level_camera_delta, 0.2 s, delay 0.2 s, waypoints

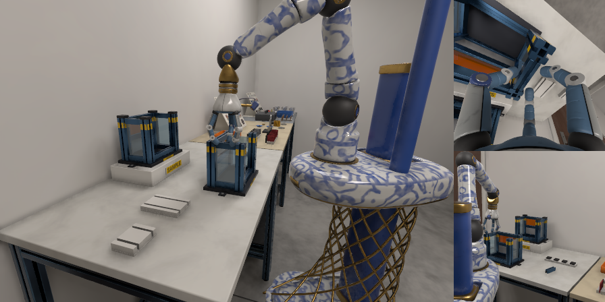R -1 175 727, -3 100 -8, -33 -9 -94, 43, tips 0 -29 146, 25 15 147, -26 15 147. Base. Camera 355, 0 28 96, 100 -1 0

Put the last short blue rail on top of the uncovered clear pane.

R501475502499500500499t500499500i500500500m500500500 B500500500
